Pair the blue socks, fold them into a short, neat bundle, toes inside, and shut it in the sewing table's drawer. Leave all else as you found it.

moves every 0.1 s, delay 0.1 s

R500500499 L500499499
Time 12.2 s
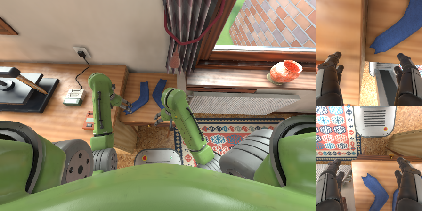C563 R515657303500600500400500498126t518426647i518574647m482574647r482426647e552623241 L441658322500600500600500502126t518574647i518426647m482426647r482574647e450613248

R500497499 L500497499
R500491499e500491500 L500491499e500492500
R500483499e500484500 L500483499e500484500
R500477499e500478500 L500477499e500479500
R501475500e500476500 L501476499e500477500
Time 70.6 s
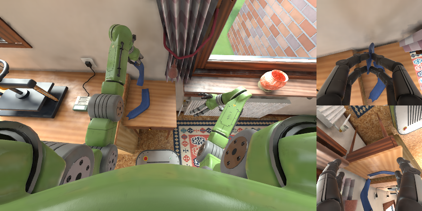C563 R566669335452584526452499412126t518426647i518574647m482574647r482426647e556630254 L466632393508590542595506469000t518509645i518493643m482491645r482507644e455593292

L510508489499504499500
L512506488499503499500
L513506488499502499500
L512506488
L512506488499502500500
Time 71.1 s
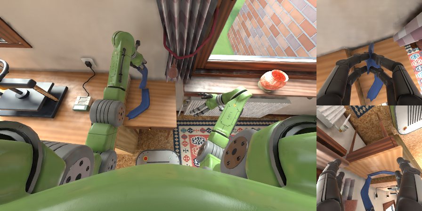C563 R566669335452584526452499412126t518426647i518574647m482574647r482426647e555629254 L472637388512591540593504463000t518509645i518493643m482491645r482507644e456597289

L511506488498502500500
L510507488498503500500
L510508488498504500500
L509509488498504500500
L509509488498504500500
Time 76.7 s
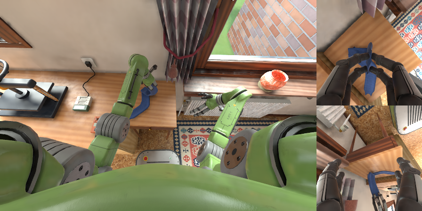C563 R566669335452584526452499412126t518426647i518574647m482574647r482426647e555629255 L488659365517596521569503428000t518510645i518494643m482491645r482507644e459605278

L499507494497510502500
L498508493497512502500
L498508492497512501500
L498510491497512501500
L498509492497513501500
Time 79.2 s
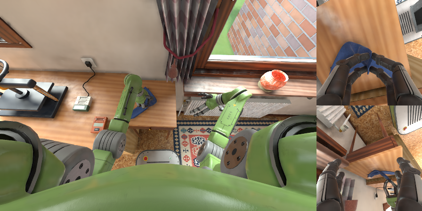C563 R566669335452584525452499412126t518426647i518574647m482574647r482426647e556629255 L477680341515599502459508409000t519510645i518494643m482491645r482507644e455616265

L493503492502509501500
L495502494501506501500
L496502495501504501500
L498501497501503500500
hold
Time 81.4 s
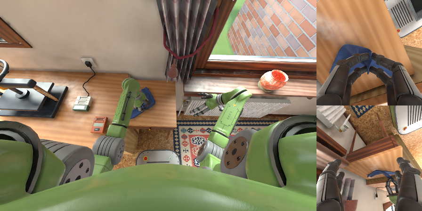C563 R566669335452584526452499412126t518426647i518574647m482574647r482426647e556629255 L474682338513599503445510417000t519510645i518494643m482491645r482507644e453618260

L493506496500505502500
L492507496500506502500
L491507497500507502500
L490507497501507502500
L489507497501506502500
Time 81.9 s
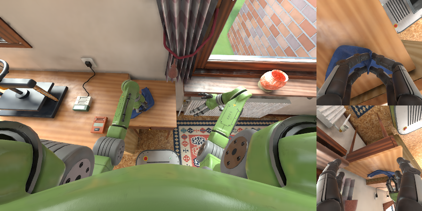C563 R566669335452584526452499412126t518426647i518574647m482574647r482426647e556629255 L470686336510600501436507423000t519510645i518494643m482491645r482507644e453620259

L489507497500506502500
L490507497501507502500
L490507497501507502500
L490506497501506502500
L490505498501506501500
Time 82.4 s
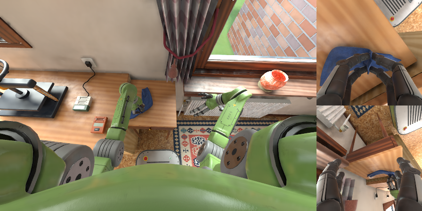C563 R566669335452584526452499412126t518426647i518574647m482574647r482426647e556629255 L464690335506600501427506432000t519510645i518494643m482491645r482507644e452622257

L490505498501505501500
L492504498501504501500
L494503498501504500500
L495502499501503500500
hold
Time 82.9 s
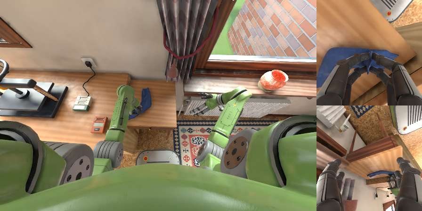C563 R566669335452584526452499412126t518426647i518574647m482574647r482426647e556629255 L459693335505600503421506439000t519510645i518494643m482491645r482507644e452624256

hold
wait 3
L500500498
hold
hold
hold
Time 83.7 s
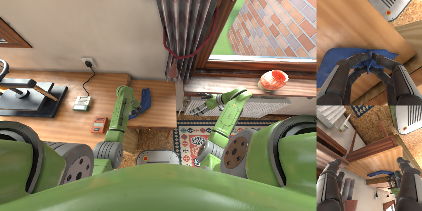C563 R566669335452584526452499412126t518426647i518574647m482574647r482426647e556629255 L459693334505600503420506440000t519510645i518494643m482491645r482507644e452624256

L498499499501500498500
L496500499503501496500
L494500498505501495500
L493500498506501494500
L493501498505501494500
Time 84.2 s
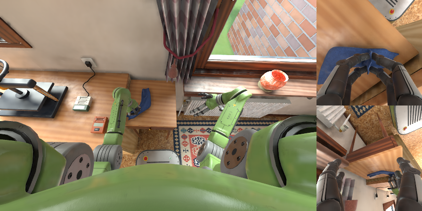C563 R566669335452584526452499412126t518426647i518574647m482574647r482426647e556629255 L457693334511599508421514441000t519510645i518494643m482491645r482507644e451624253

L495501499503501495500
L497500499
hold
L500499500501500500500
hold
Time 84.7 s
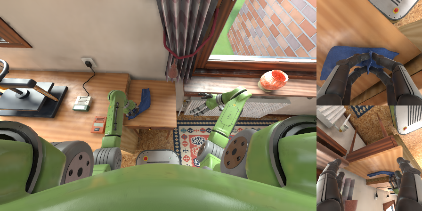C563 R566669335452584525452499412126t518426647i518574647m482574647r482426647e556629255 L456694334517598512421520442000t519510645i518494643m482491645r482507644e450625250

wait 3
Lt500487493i500516492m500520489r500483491
Lt500501499i500499500m500503497r500500499
Lt500516501i500481503m500485501r500518502
Lt500520502i500476504m500479502r500523503
Lt500518502i500478503m500478502r500522503
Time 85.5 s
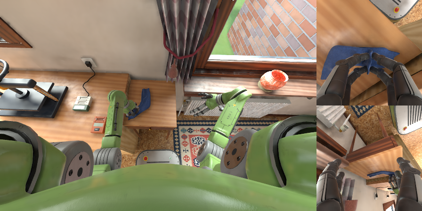C563 R566669335452584526452499412126t518426647i518574647m482574647r482426647e556629255 L456694334517598512421521442008t519514645i518490644m482488644r482511644e450625250

Lt500508501i500489501m500489501r500511501
Lt500502500
hold
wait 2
L499499498
L499498498499500501500
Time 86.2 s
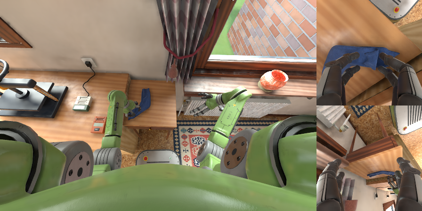C563 R566669335452584526452499412126t518426647i518574647m482574647r482426647e556629255 L456694334517598512421521443045t519531647i518469647m482469647r482531647e450625250

L498496498498500502500
L497495497498500503500
L497494495498500504500
L497493495497500505500
L496492494496500506500
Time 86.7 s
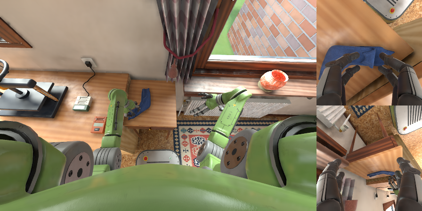C563 R566669335452584526452499412126t518426647i518574647m482574647r482426647e556629255 L454691333511599509420514442045t519531647i518469647m482469647r482531647e451624250

L496491494495499506500
L496492495496499505500
L497493496496499504500
L498495496497499504500
L499496497498499503500
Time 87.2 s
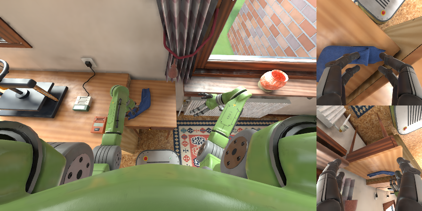C563 R566669335452584526452499412126t518426647i518574647m482574647r482426647e556629255 L452687330502600501420502440045t519531647i518469647m482469647r482531647e451622252

L499498497
L499498499499500500500
hold
hold
L500500499t500499500i500501500m500501500r500499500
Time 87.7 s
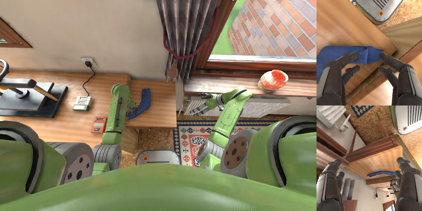C563 R566669335452584526452499412126t518426647i518574647m482574647r482426647e556629255 L452686330500600499420499440045t519531647i518469647m482469647r482531647e451621253

L500502499
L499504498
L498506498
L498508498
L498510498
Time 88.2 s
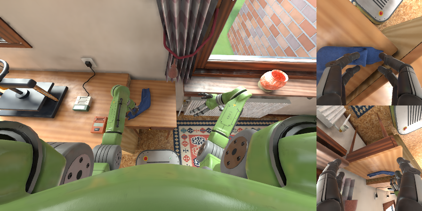C563 R566669335452584526452499412126t518426647i518574647m482574647r482426647e556629255 L451689329500600499420499440044t519530647i518470647m482470647r482530647e451622253

L498511498
L498512498
L499513498
L500511499
L500509499
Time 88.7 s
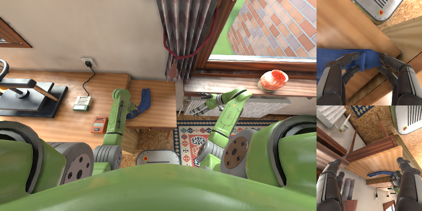C563 R566669335452584526452499412126t518426647i518574647m482574647r482426647e556629255 L451696329500600499420499440044t519530647i518470647m482470647r482530647e451624252

L499506500
L499505499
hold
hold
hold
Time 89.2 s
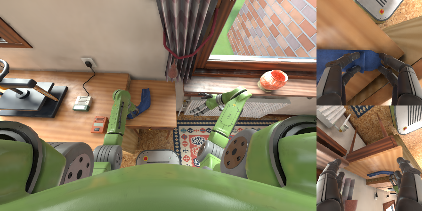C563 R566669335452584526452499412126t518426647i518574647m482574647r482426647e555629255 L451698329500600500420500440043t519530647i518470646m482471646r482530647e451625253

Lt500494500i500505500m500504501r500494500
L500504499r500490500
Lt500494500m500504500r500495500
Lt500495500i500504500m500505500r500495500
L498505497i500504500r500497500
L498505497i500504501
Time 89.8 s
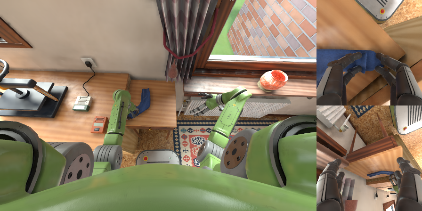C563 R566669335452584526452499412126t518426647i518574647m482574647r482426647e555629255 L451698330500600500420501440030t519522647i518475646m482475646r482522647e451625253

Li500504501m500504501
hold
Lt500497499i500503499m500501500r500497499
Lt500493498i500507497m500506498r500492497
Lt500492498i500509497m500508498r500490497
Lt500496499i500506499m500506499r500494498
Li500502501m500502501r500498500
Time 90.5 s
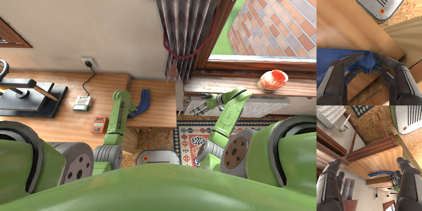C563 R566669335452584526452499412126t518426647i518574647m482574647r482426647e555629255 L451698330500600500420500440015t519514645i518483644m482482644r482514644e451625253

Lm500499501r500500501
Lt500501501i500498502m500498502r500501502
Lt500495499i500506498m500506499r500493498
Lt500488495i500516493m500516494r500483492
L499503497t500482491i500524488m500524489r500475487
Lt500485493i500521490m500520491
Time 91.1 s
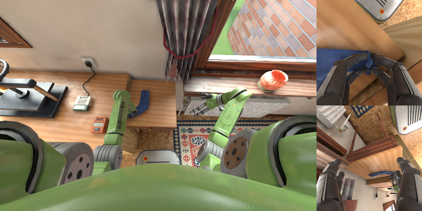C563 R566669335452584526452499412126t518426647i518574647m482574647r482426647e556629255 L451698329500600500420500440003t519509644i518490643m482489643r482506643e451625253

Lr500481490
hold
L500501498t500485493i500521490m500520491r500480490
L500500498
Lr500480489
Lt500484492i500522489m500521490r500479488
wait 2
L500499498i500523489
L499497498
L500494499m500522489
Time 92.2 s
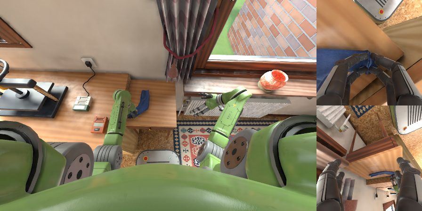C563 R566669335452584526452499412126t518426647i518574647m482574647r482426647e556629255 L451698329500600499420499440002t519508645i518491644m482490643r482506643e451625253

L500490500t500483491i500523488r500478488
L500488500
L501486500
L503486500499500501500
L505486501499500502500
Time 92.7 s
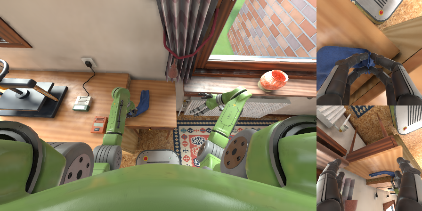C563 R566669335452584526452499412126t518426647i518574647m482574647r482426647e556629255 L451692329500600499420499440001t519508645i518491644m482490644r482506644e451623252

L506488503497500504500
L508490504495499506500
L511491505495499507500
L512492506495499507500
L512493507495498506500
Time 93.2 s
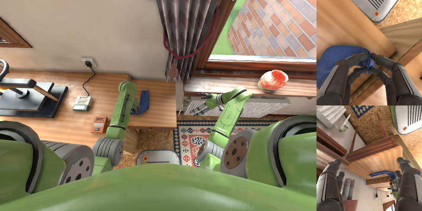C563 R566669335452584525452499412126t518426647i518574647m482574647r482426647e556629255 L456686331490599492422487439001t519508645i518491644m482490644r482506644e452620258

L511495507496498505500
L511496507496499505500
L511497508496499505500
L511498509496498505500
L511500509496498505500
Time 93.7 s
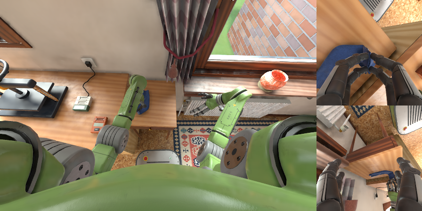C563 R566669335452584526452499412126t518426647i518574647m482574647r482426647e556629255 L462684336478596483426472438001t519509645i518491644m482490644r482506644e458615272

L511501509497498505500t500482491
L511502509497497505500
L510504509496497504500
L509506509496497504500i500523488m500522489r500477487
L508507508497497504500
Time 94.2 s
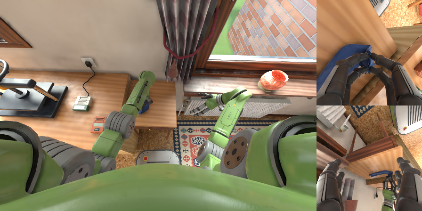C563 R566669335452584526452499412126t518426647i518574647m482574647r482426647e555629255 L467686341471592475432462438001t518508646i518491644m482490644r482506644e463612283

L507508508498497504500
L506508506499497503500
L504507504499498502500
L502505503500498501500
L501503502
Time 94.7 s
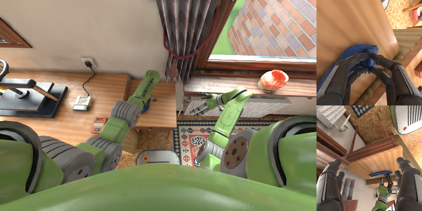C563 R566669335452584526452499412126t518426647i518574647m482574647r482426647e555629254 L471690344467589469438454436001t518509646i518492644m482490644r482506644e468610293

L500502500500499500500
L499500500500500500500
hold
hold
hold
Lt500491495i500513494m500513494r500487493
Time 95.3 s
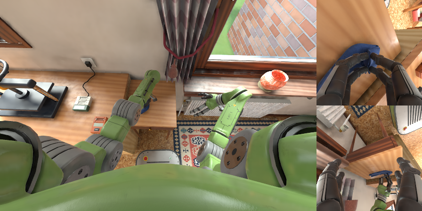C563 R566669335452584526452499412126t518426647i518574647m482574647r482426647e555629254 L471691345467589469439455435001t518509646i518491644m482490644r482506644e468610295

Lt500508499i500494500m500494500r500508500
Lt500520501i500480502m500481502r500522502
Lt500521501i500477503m500478503r500525502
Lt500514501i500483502m500484502r500518502
Lt500504500i500493501m500494501r500507501
hold
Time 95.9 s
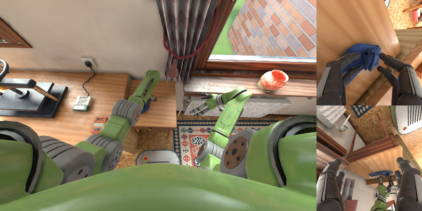C563 R566669335452584526452499412126t518426647i518574647m482574647r482426647e555629254 L471691345467589469439455435044t518530646i518470647m482470646r482530646e468610295

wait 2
L500499499
L502499500
L503500502
L505500504501499499500
L507499507
L508499509503498498500
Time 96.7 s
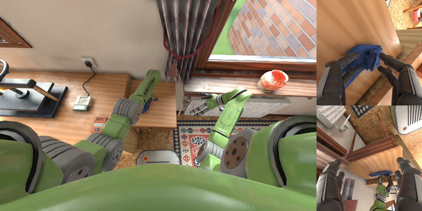C563 R566669335452584526452499412126t518426647i518574647m482574647r482426647e555629254 L472691346467589469439455435044t518530646i518469647m482470647r482530647e469609296

L508498510505497496500
L508494510507496495500
Re500499501 L506491509509495494500e494506491
L503490508510494493500e491508487
L501488507509493493500e490506487
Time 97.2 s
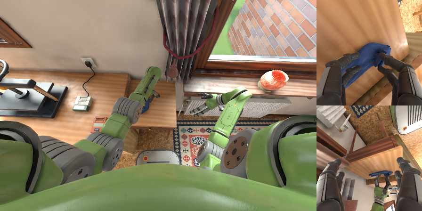C563 R566669335452584525452499412126t518426647i518574647m482574647r482426647e555629254 L477689352476594477440466427044t518530646i518469647m482470647r482530647e469610296

L499487507509493493500e490504487
Re501507502 L498487507509493493500e494501493
L497486506508493493500e490502488
L496485505508493493500
L496486505507494494500
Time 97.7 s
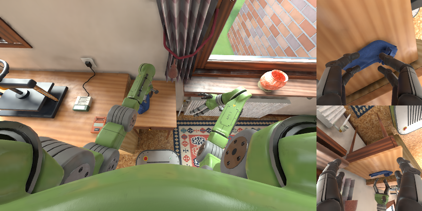C563 R566669335452584526452499412126t518426647i518574647m482574647r482426647e556630255 L478681357492599492449489415044t518530646i518469647m482470647r482530647e462612286

L497490504505496495500
L497492502503497496500
L497494501502497498500
hold
hold
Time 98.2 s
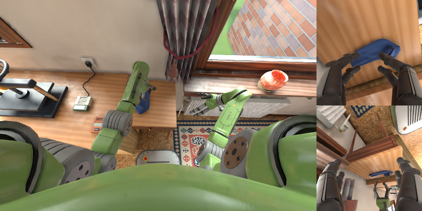C563 R566669335452584525452499412126t518426647i518574647m482574647r482426647e556630255 L476677360500600500455500411044t518530646i518469647m482470647r482530647e460613284

hold
hold
L498499497500502500500
L497499494500503500500
L496500491500504499500
L495500490500506499500
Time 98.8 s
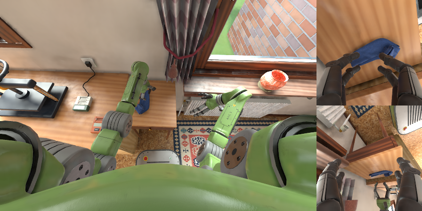C563 R566669335452584526452499412126t518426647i518574647m482574647r482426647e556630255 L476677358500600499453499412044t518530646i518469647m482470647r482530647e460613283

L493501488500507500500
L492501486500508500500
L492503485500509500500
L492504486500509500500
L492505486500508500500
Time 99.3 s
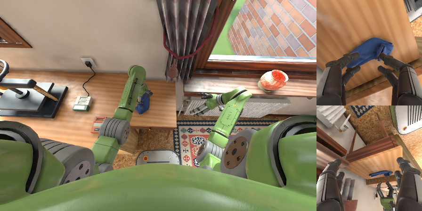C563 R566669335452584526452499412126t518426647i518574647m482574647r482426647e556630255 L473678352500600500441500419044t518530646i518469647m482470647r482530647e457616276

L492506486500507501500
L492508487499506501500
L493509488499505500500
L494511490500504500500
L495513493500503500500
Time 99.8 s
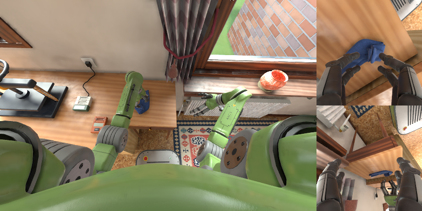C563 R566669335452584526452499412126t518426647i518574647m482574647r482426647e556630255 L468682345500600499431499428044t518530646i518469647m482470647r482530647e455619269

L497515495500502500500
L500514498
L505510503500501500500
L509507508
L511503510
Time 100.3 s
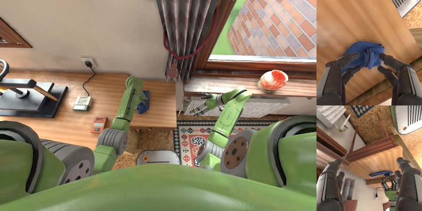C563 R566669335452584526452499412126t518426647i518574647m482574647r482426647e556630255 L468689344500600499428499430044t518530646i518469647m482470647r482530647e455621269

L512501510501499500500
L511500510
L511500510500498500500
L511500511
L510499512501498499500
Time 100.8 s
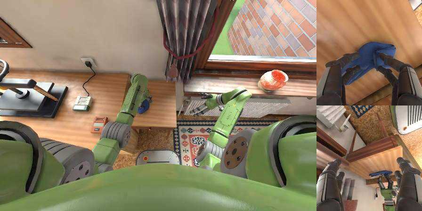C563 R566669335452584526452499412126t518426647i518574647m482574647r482426647e556630255 L474691350499600499429499429044t518530646i518469647m482470647r482530647e458620276

L507499513501496499500
L503497513500495500500
L501492512500494500500
L499488510501493500500
L498486508501492500500
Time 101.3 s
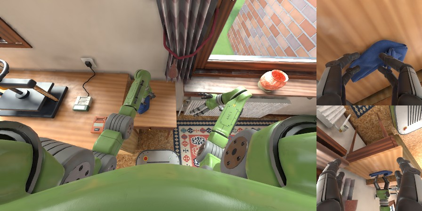C563 R566669335452584526452499412126t518426647i518574647m482574647r482426647e556630255 L478689357500600499435499424044t518530646i518469647m482470647r482530647e460617283

L499485507500492500500
L499486505500493500500
L499488504500494500500
L499492502500496500500
L499494501500497500500
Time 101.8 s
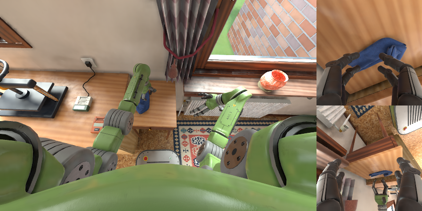C563 R566669335452584526452499412126t518426647i518574647m482574647r482426647e556630255 L478682361500600499446499416044t518530646i518469647m482470647r482530647e461613286

L499496500
hold
hold
L499499501500498500500t500501500m500499500r500501500
L498499504500495500500
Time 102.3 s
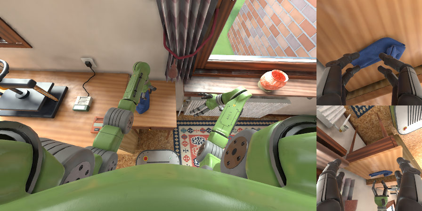C563 R566669335452584526452499412126t518426647i518574647m482574647r482426647e556630255 L477681362500600499449499414044t518530646i518469647m482470647r482530647e461613287

L498500506501493500500
L498501508501490500500
L497502511500488500500
L496503513500486499500
L495505513500485499500
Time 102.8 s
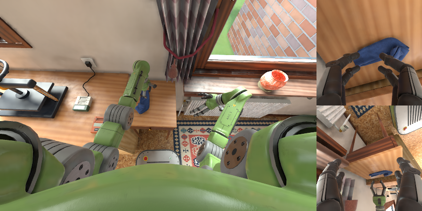C563 R566669335452584526452499412126t518426647i518574647m482574647r482426647e556630255 L476681367500600499465499406045t518531646i518469647m482469647r482531647e461610293

L495507513501485500500
L496508513501485500500
L496510512501485500500
L496513510501487500500
L497516508500490500500
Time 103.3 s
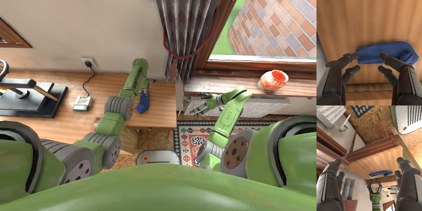C563 R566669335452584526452499412126t518426647i518574647m482574647r482426647e556630254 L474687374500600499494499400045t518531646i518469647m482469647r482531647e461608301

L498517505500494500500
L499517503501497500500
L499515500
L499512499
L499509499
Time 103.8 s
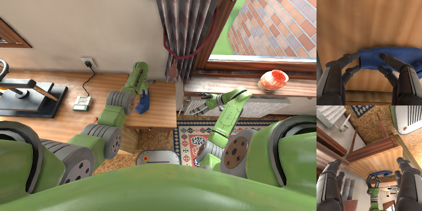C563 R566669335452584526452499412126t518426647i518574647m482574647r482426647e556630254 L474695377500600499502499400045t518531646i518469647m482469647r482531647e461608305

L500506499
L500503499
hold
hold
Lt500495500i500505500m500505500r500494500
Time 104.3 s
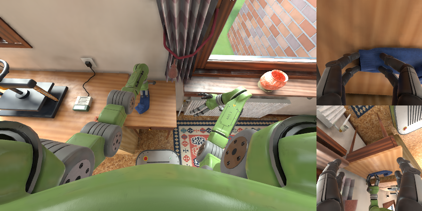C563 R566669335452584526452499412126t518426647i518574647m482574647r482426647e556630255 L474698377500600499502499400045t518531646i518469647m482469647r482532647e462608307

Lt500490500r500489500
L500503499t500496500i500505500m500505500
Lt500496500i500505500m500505500r500495500
L499503498t500497500i500505500m500505500r500497500
Lt500498500i500503499m500503499r500497500
